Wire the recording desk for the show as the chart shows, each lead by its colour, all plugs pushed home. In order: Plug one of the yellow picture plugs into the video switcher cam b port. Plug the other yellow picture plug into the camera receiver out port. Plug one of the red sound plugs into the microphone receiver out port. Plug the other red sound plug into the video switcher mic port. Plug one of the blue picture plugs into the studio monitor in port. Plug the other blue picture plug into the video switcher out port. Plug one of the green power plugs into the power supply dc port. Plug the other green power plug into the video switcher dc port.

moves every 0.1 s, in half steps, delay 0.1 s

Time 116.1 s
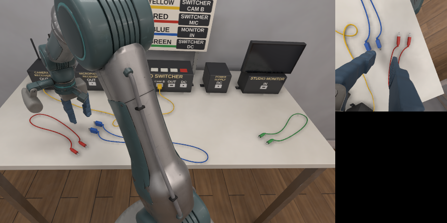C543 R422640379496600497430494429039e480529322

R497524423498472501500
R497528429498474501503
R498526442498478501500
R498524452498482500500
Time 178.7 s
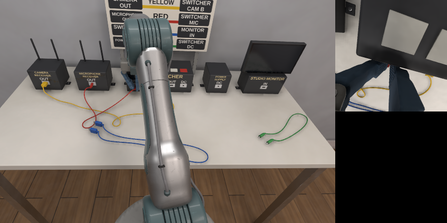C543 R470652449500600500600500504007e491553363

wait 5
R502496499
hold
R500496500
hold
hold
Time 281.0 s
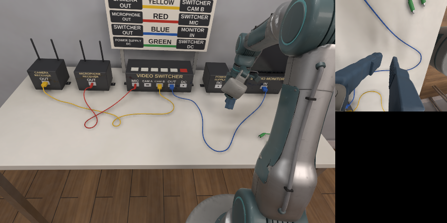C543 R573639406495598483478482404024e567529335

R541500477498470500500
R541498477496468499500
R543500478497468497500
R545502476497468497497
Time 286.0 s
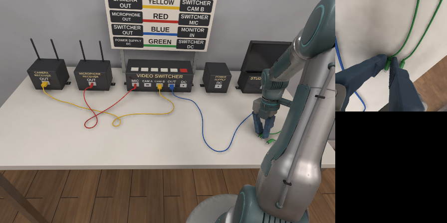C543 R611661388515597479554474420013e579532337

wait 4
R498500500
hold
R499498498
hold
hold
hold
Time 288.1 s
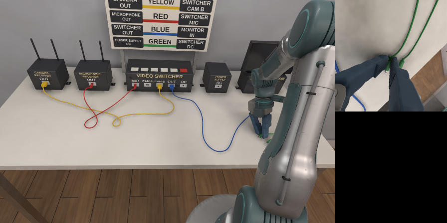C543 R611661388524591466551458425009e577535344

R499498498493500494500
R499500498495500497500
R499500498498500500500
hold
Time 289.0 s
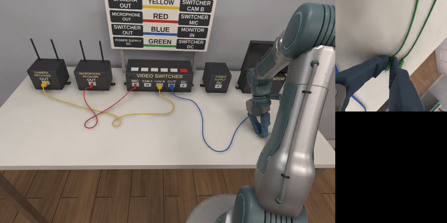C543 R611660388527588461549452427009e577537347

R500500498
hold
hold
hold
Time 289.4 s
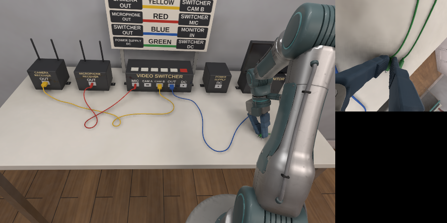C543 R611661388527588461550452427007e577537347

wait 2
R500490498
R500482498
R499470498
R494462499500502500500
R489458501502512500500
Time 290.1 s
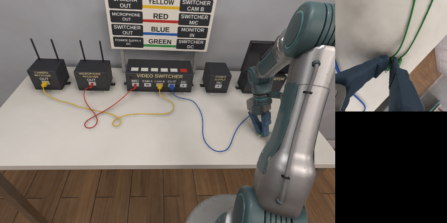C543 R611658388527588461549452427007e576536345

R484460506503522503500
R480468516505528503500
R474476520505530503500
R472486522507530504500
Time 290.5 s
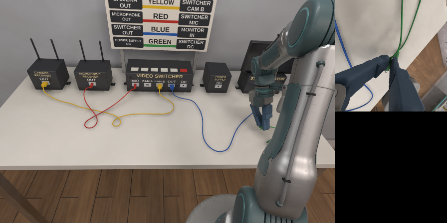C543 R608650389522589460542454421007e576534342

R474490520507530504500
R477492519507530504500
R478494521507530504500
R476496521508532502500
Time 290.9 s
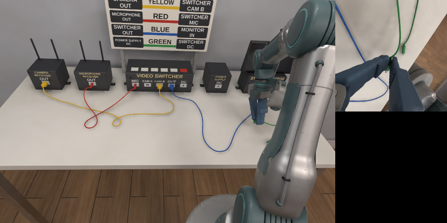C543 R602648394510592461522460411007e576535344

R477496519508532502500
R477496519508530502500
R477496519508530502500
R477498519508530500500
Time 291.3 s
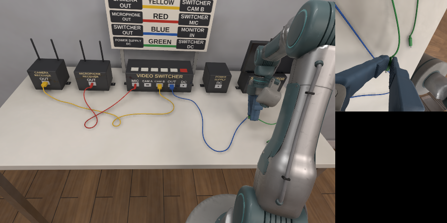C543 R598647399500594465501465406007e577535344

R479498519508530500500
R479498519506530500500
R481496520506530500500
R481496518509532498500
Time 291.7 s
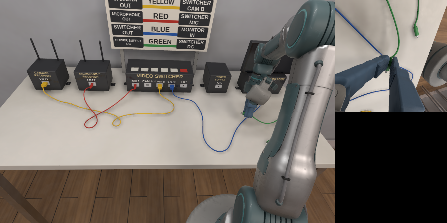C543 R593647404493595470480470407007e577535344

R481496518509532498500
R481496518507530498500
R483498520507530498500
R483498520507530498500
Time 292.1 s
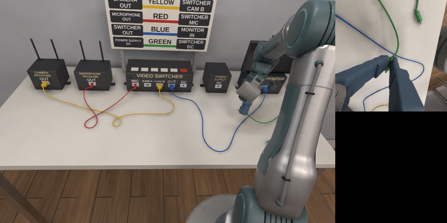C543 R589647408489597477458475413007e576535344

R483498518507530498500
R485498519507530496500
R485500519507530496500
R485500521507530496500
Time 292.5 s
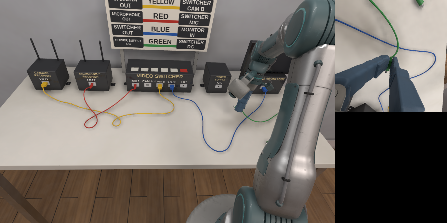C543 R586647412487598484439480423007e575534343

R485500521505530495500
R485500521505530495500
R485502521505530495500
R486502521505530495500
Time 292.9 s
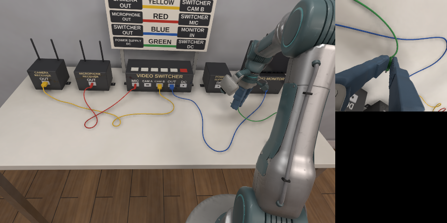C543 R583648417488599490425485436007e573534343

R485500525505530495500
R485500525506532493500
R485502527504532493500
R485504527503530495500
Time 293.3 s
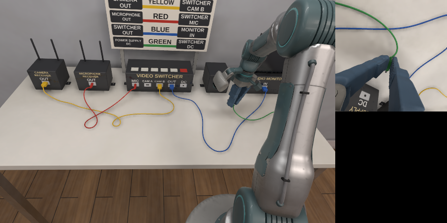C543 R579649423491600497410491457007e571535345

R485504529503530495500
R486504530504530493500
R485504533504530493500
R485504535501528494500
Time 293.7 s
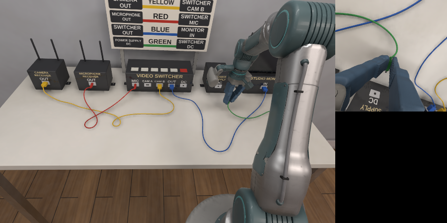C543 R576650429496600500402496479007e569537348

R485506537501524494500
R489504536501514496500
R493502535
R497500528
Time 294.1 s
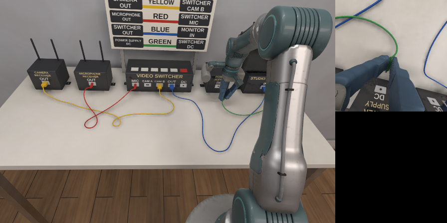C543 R573651438500600501400500496007e567541354

R500502518
R500498508
hold
hold
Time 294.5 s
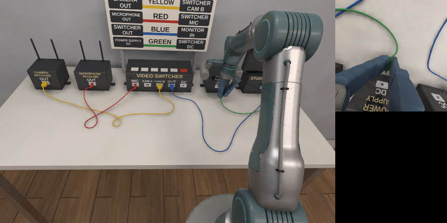C543 R573652442500600501400500496007e567544357

hold
hold
R500498498500502500500
R500498500
R501496502
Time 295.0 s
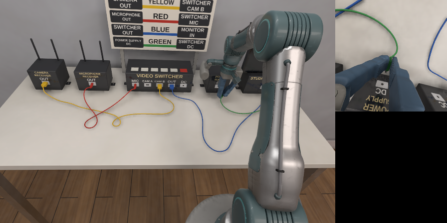C543 R573652442500600501400500496007e567544357

R503496505
R502496507
R500498508
R499498512
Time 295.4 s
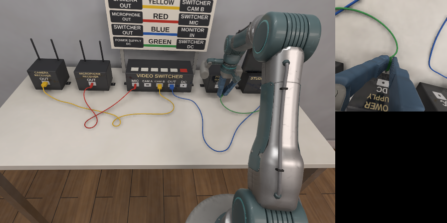C543 R573652444500600501400500496007e567545358

R501498515
R500496516
R500496518
R498496516
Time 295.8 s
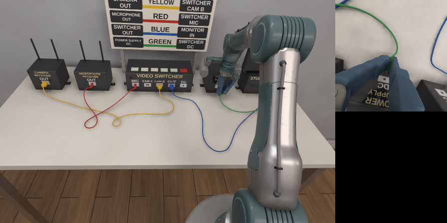C543 R573652448500600501400500496007e567547360

R499498514
R499498512
R500498510
R501498504
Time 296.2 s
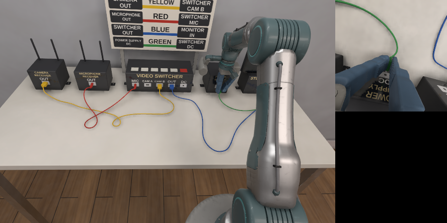C543 R572652451500600501400500496007e567549363

hold
R502496499
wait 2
R500498498
hold
R500498500
R500496500
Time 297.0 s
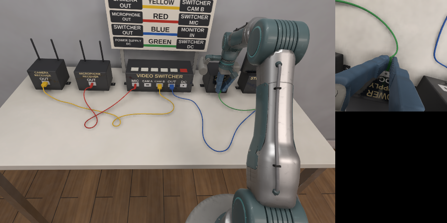C543 R572652452500600501400500496007e567550363

R500496500
R500496500
R500498502
hold
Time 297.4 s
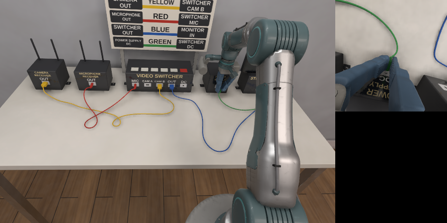C543 R572652452500600501400500496007e567550364

R500498500
R502498500
R501498502
hold
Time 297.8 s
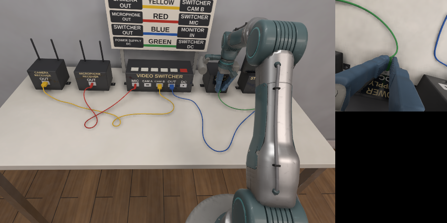C543 R572652453500600501400500496007e567551364

R501496502
R501496502
R501498504
R501498504
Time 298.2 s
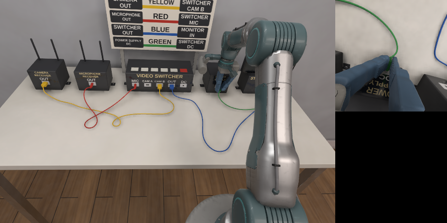C543 R572652453500600500400500496007e567551365

R500498506
hold
R500498498500500500500
hold
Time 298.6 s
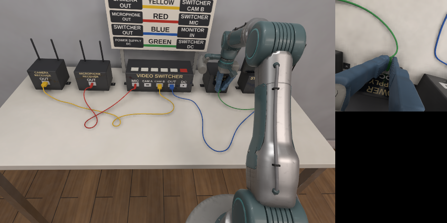C543 R572652454500600500400500496007e567552365

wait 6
R500498500
R502498500
hold
R501498502
hold
R501498504
hold
R500498506
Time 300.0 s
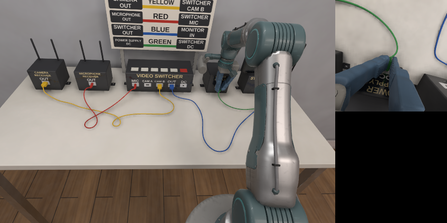C543 R572652454500600500400500496007e567552366

hold
R500498508
hold
R502498509
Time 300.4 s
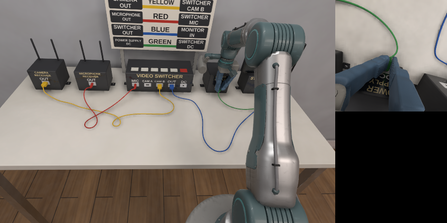C543 R572652454500600500400500497007e567552366

R500498506
R500498506
R500498508
hold
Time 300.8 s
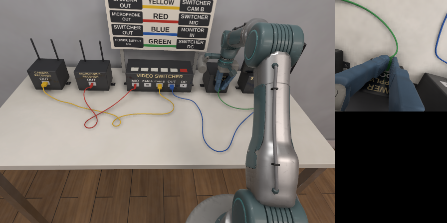C543 R572652455500600500400500496007e567553366

R500498508
R501498511
hold
hold
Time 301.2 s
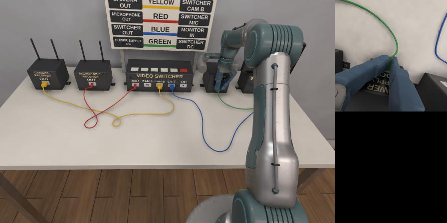C543 R572652455500600499400500496007e567554367

R500498500502500500500
hold
hold
hold
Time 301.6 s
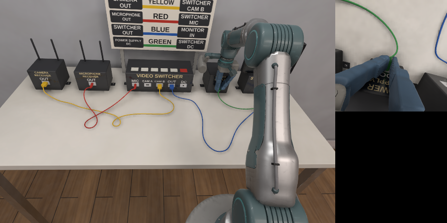C543 R572652455500600499400500496006e567553367

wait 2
R500498498502500499500
R501498496
R501498496502500500500
hold
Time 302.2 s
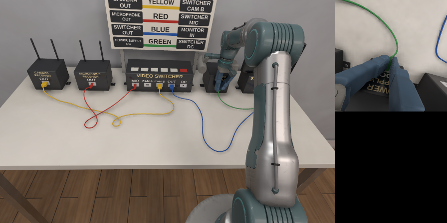C543 R572652455500600501400500496006e567552366

R501498494
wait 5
R501498496500500500512
hold
hold
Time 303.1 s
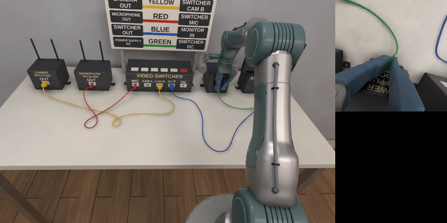C543 R572652455500600501400500496006e567552365

hold
hold
R500496498
R499496498
hold
